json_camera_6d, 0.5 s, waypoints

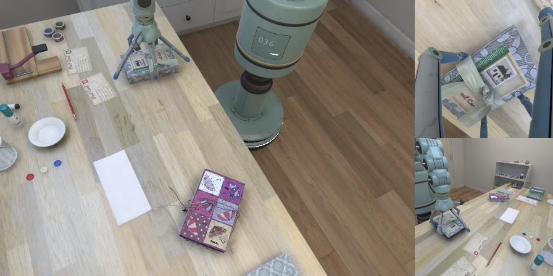R -216 -279 1077, -9 50 86, -39 -81 43, 122, tips 0 -65 191, 137 -45 166, 41 56 191, -40 55 191, -135 -44 168. Camera 1574, 8 -50 -86
{"arm": {"position": [-0.216, -0.279, 1.077], "rotation": [-0.917, 0.299, -0.265, -0.390, -0.814, 0.430], "gripper": 0.122, "thumb": [0.000, -0.065, 0.191], "index": [0.137, -0.045, 0.166], "middle": [0.041, 0.056, 0.191], "ring": [-0.040, 0.055, 0.191], "little": [-0.135, -0.044, 0.168]}}

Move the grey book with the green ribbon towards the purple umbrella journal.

{"arm": {"position": [-0.216, -0.279, 1.077], "rotation": [-0.917, 0.299, -0.265, -0.390, -0.814, 0.430], "gripper": 0.100, "thumb": [0.000, -0.013, 0.180], "index": [0.119, -0.039, 0.180], "middle": [0.013, 0.017, 0.185], "ring": [-0.012, 0.016, 0.184], "little": [-0.118, -0.038, 0.183]}}
